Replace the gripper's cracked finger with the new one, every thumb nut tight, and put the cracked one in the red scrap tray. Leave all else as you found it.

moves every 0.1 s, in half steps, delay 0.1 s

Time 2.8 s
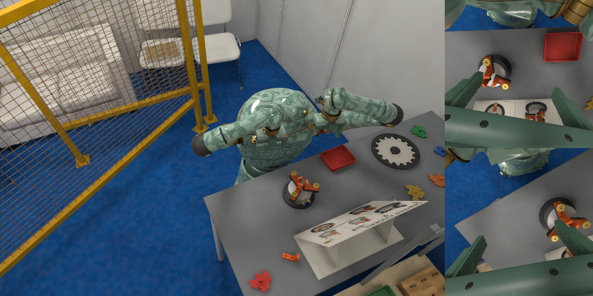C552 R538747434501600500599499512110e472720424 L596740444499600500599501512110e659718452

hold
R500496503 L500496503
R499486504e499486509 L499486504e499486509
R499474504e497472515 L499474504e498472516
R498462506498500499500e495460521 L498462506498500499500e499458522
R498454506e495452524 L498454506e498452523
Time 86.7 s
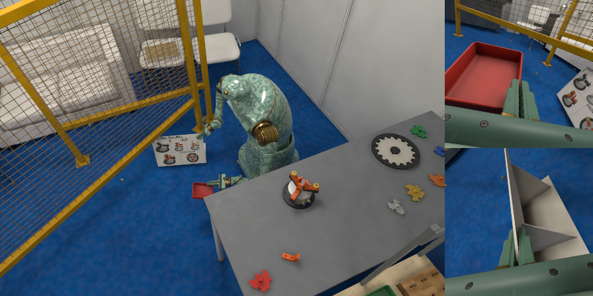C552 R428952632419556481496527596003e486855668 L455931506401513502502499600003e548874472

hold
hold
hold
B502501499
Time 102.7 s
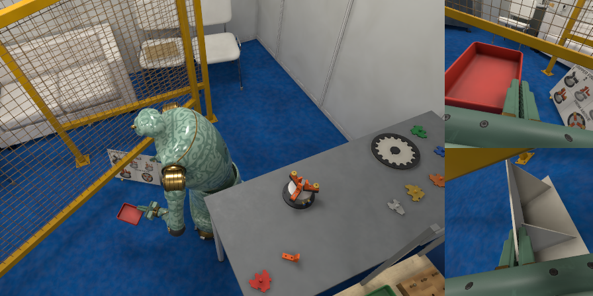C552 R340956582417556505524526594003e412863604 L341931465406513530530499595003e421874406

R495496484
R496496485499500504500
R498494486
R497494490
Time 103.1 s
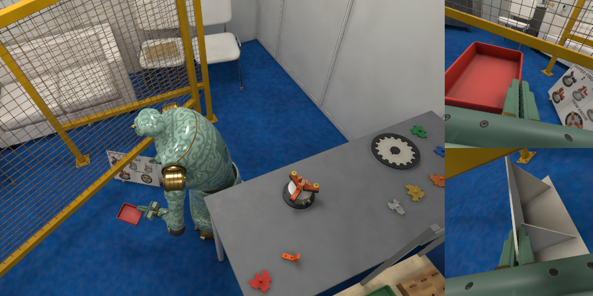C552 R339956578417556506524526594003e412864602 L341931465406513530530499595003e421874406

hold
hold
hold
hold
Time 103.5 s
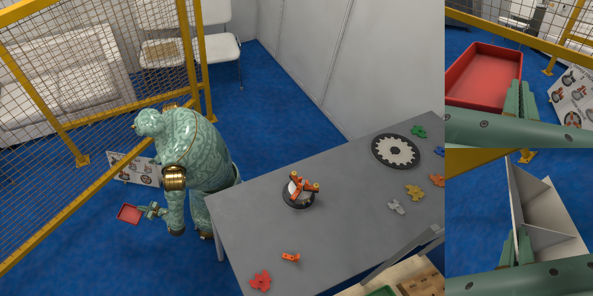C552 R339956577417556505524527593003e412864602 L341931465406513530530499595003e421874406

R506498499502498504500 L504502498498500499500
R512498497502496504500 L508506496498502496500
R521498495502494504500 L512510494497502493500
R525498493500492503500 L515512493497502490500
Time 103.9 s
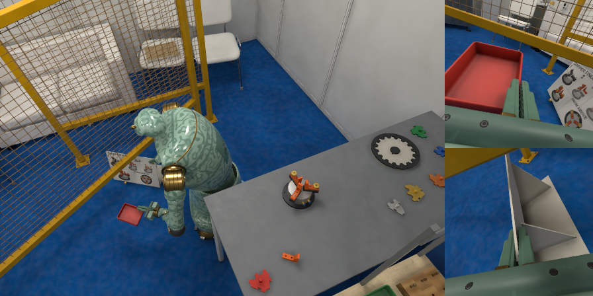C552 R340956577417555504522526594003e413864602 L342932465406515530530499595003e422874405

R529500494500488503500 L515514493495502489500
R530500492500486503500 L517518490494504488500
R529500494502488504500 L518520489495504486500
R529500491502490504500 L520518490495504486500
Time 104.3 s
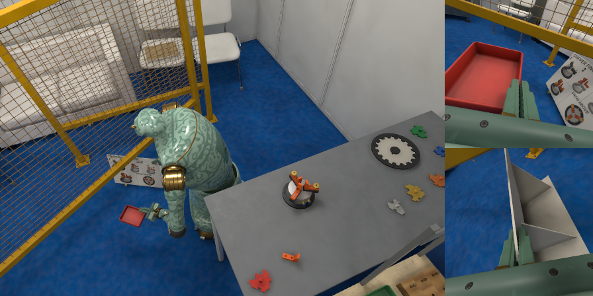C552 R345956575416555497514527595003e414863604 L345935463408523531532500595003e423873402

R527500490502488501500 L519518491495504486500
R524498490502488501500 L517518490494504488500
R523496489500488503500 L518518489495504486500
R524496488499488504500 L520518490495504486500
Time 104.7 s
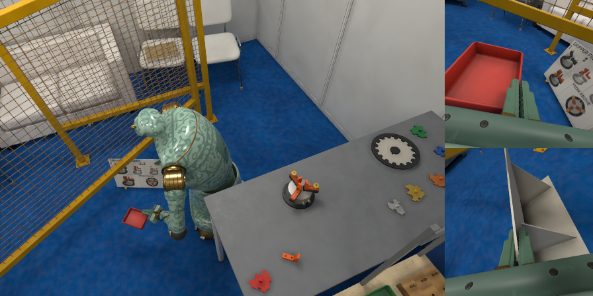C552 R351957573417555490506526596003e415862605 L349940461412534533534500594003e424872399

R521496485500488503500 L520518490497504488500
R523498482502488504500 L520518490495502489500
R522498479500488503500 L520518490494502488500
R521496478500488503500 L520518490495504486500
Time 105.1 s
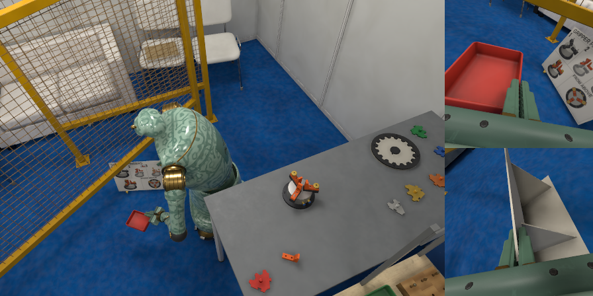C552 R355957570418555483497526597003e416861606 L353944458416543533536499593003e425870397

R517496480500488503500 L519518491495504486500
R516496482499490504500 L519518491495504486500
R512496487500492503500 L517516490495504489500
R510496490500496503500 L516514492497504490500
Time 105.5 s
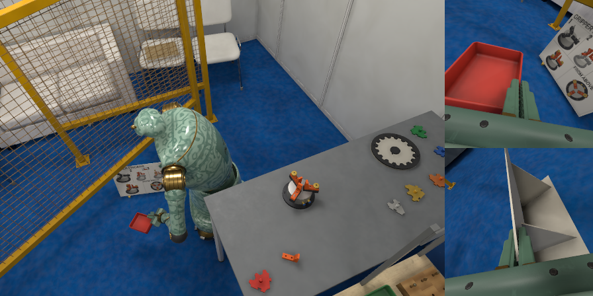C552 R359957566420555475488526596003e416861606 L357948456422553533538499592003e426869395

L512510494496502492500
R501498498499498504500 L508506496496500495500
L504502498
L503500500
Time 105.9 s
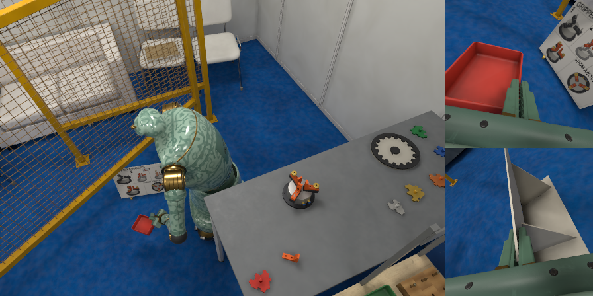C552 R361957565421555474486526596003e416860606 L359951455426558533540499592003e425868393

L503498500500500500500
L500498500
hold
hold
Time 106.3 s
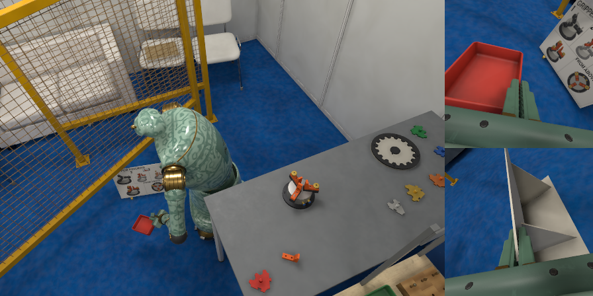C552 R361957565421555473486525596003e416860606 L359951455426559533540499592003e426868393

hold
R500496490498498503500 L503494490500500500500
R501496478498496503500 L504488478498498499500
R503494465499492504500 L503482468500496497500
R505496456499490504500 L504478464500494497500
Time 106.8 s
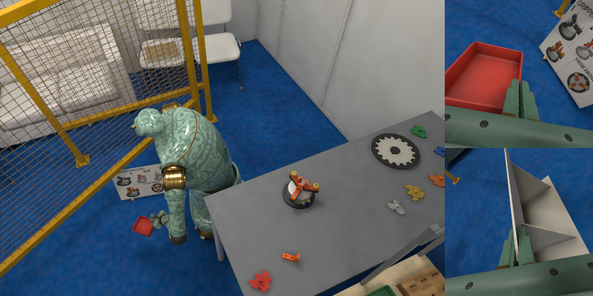C552 R361957562421555472484526595003e416861606 L360950452426559532539499592003e426867391

R504496451499488504500 L505476459500494497500
R504496451500488503500 L505476459498492499500
R503494455500486503500 L505476459498492499500
R503496458498486503500 L506476457498494496500
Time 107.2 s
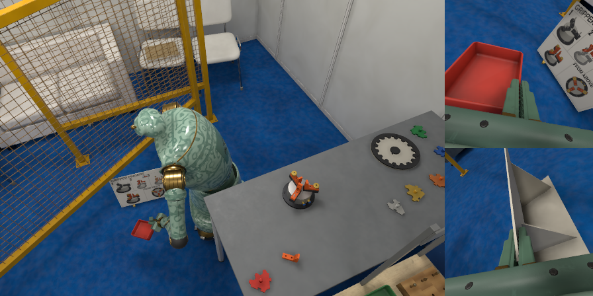C552 R362957552424555465475525594003e415863604 L361945444426561528534498594003e428862385

R504496461496486505500 L505474456498494496500
R504496464499488504500e485504494 L503474458500494497500
R505496466500486503500e482502497 L505476459500494497500
R503496468500486503500e485502497 L505476459500494497500
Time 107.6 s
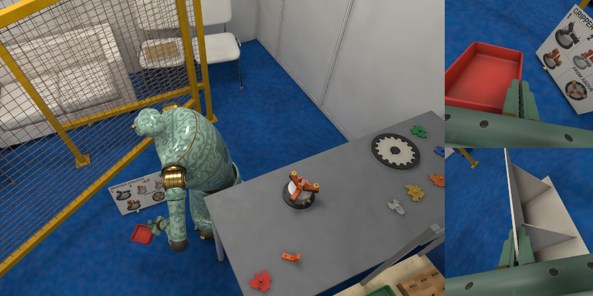C552 R362957544428555458466525591003e413864602 L362940435427564524530498595003e430857379

R505496466498486503500e489502495 L505476459498494499500
R505496466498486503500e491504491 L506476457498492499500
R506496467498486503500 L506476457498492496500
R505496469499488504500 L505476459498494496500
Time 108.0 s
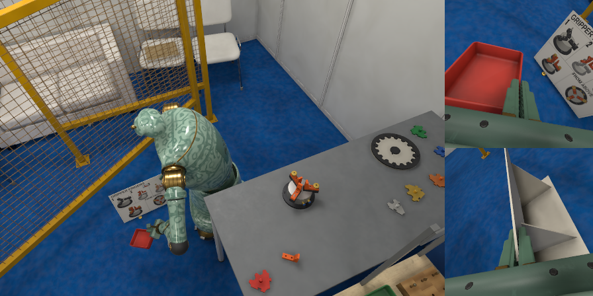C552 R363957537434555449456526586003e409864602 L363935426427566520525498597003e431850373

R509496464499488504500 L505476459498494499500
R509496464498486503500 L505476459500494497500
R507496466498486503500 L505476459500494497500
R509496467498486503500 L504478461498494496500
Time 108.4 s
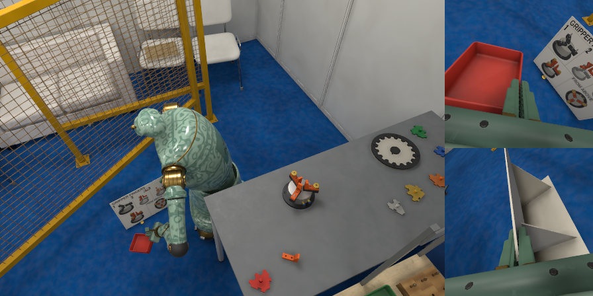C552 R365957530438555443448526581003e408866600 L364930418428568516520498598003e432843368

R507496470499488504500 L506482467498494499500
R508496471498488503500 L503484475498496499500
R505494479498492503500 L502490487
R502494484498494503500
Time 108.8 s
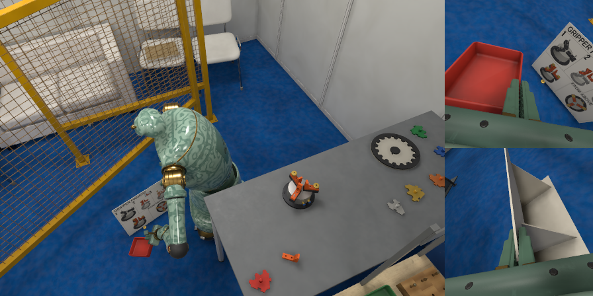C552 R366957524444555438440526576003e405866598 L365927412429569513517498599003e433837365

hold
R501496496
hold
hold
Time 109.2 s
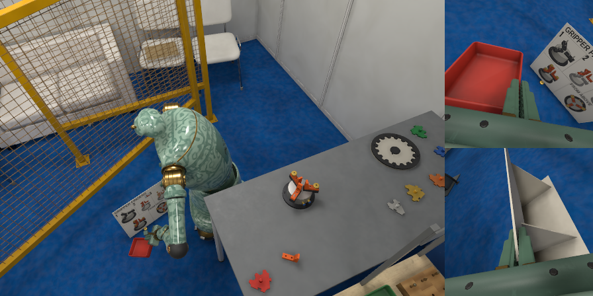C552 R367957523445554437439525575003e405867597 L365927411429569513517498599003e433837365

R493496510 L510502497498500499500
R488496513497500500500 L517506493498502496500
R492500501499502502500 L527510490497504493500
R503502482 L533512489497506490500
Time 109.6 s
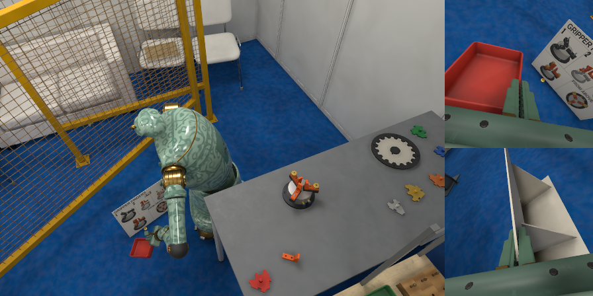C552 R365957524446555437439526575003e404866598 L367928410431571513518499598003e434836365

R517500470498504503500 L538514485495506489500
R526498467496506502500 L542516483495506486500
R531496464496506502500 L545516483495506486500
R531494464497502500500 L543516482495508486500
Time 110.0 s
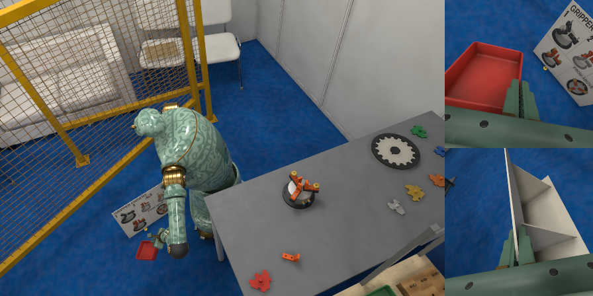C552 R369958519442555440443525578003e408869595 L375931407438577514521500598003e434833363

R529494464496500499500 L543516485495508486500
R530496462 L543516485497506488500
R528496461 L545516483497506488500
R527494460496496502500 L545516483495506486500
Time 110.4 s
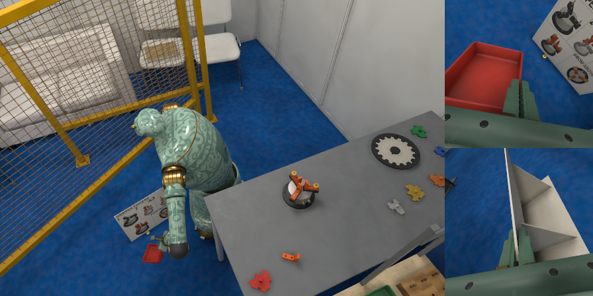C552 R375958511442555440444526579003e413871590 L384935404446583514526500597003e435830362

R525494459498492503500 L543516482494506488500
R525496459498490503500 L543516482494508488500
R522496459497486500500 L545516483495508486500
R518496461496484502500 L543514485495506486500
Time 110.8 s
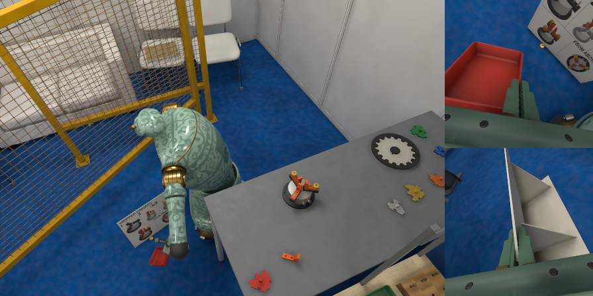C552 R380958503445555437440526575003e414873586 L394938400455588514531501595003e436828361

R515496466498482503500 L545516483497506488500
R508496471499482504500 L543516482497506488500
R505494476499480502500 L543516482495508486500
R502494480497480500500 L545514483495508486500
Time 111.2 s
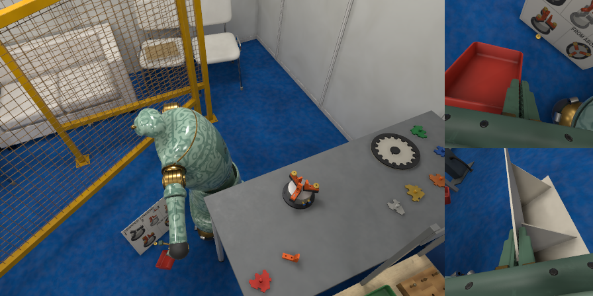C552 R382958496453555431430525567003e412874584 L402942396464592513535500594003e436827361

R499496484498480503500 L546514481495506486500
R498496486498482503500 L545514483495506486500
R495494486499480502500 L539514484495506489500
R493496490499482502500 L535512486497506490500
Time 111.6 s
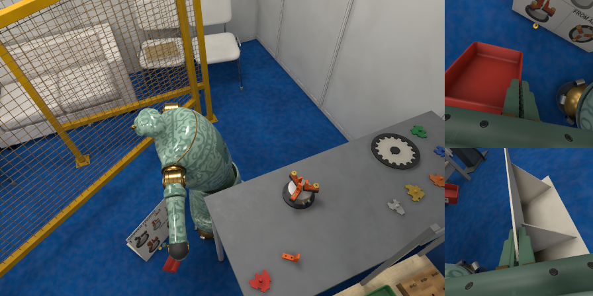C552 R382958493465555424421526556003e405874583 L411945393474596512540500592003e436827361

R493496490498482503500 L530510490497504490500
R493496490498482503500 L520506490497504493500
R491496491498480503500 L511502495
R491496491496482502500
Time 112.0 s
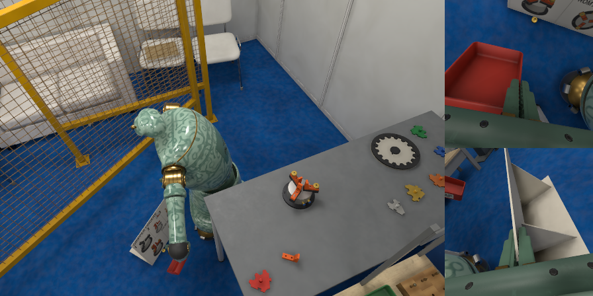C552 R381958491476555420414526544003e396873582 L417947390480597511543499590003e435827361

R490496490498482503500
R490496490499482502500
R490496490499480502500
R489496492496480502500
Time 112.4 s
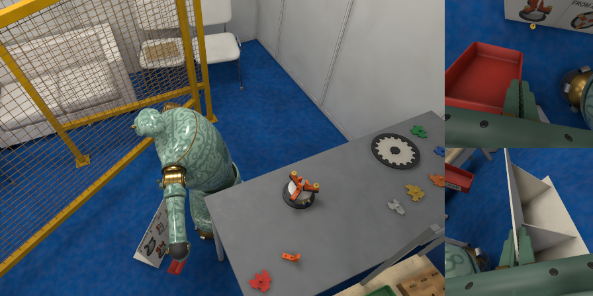C552 R379958489488555417408526531003e385870579 L417947390480597511543499590003e436827361

R490498490498482503500
R491498489499482502500
R491498489499480502500
R494496491497480500500
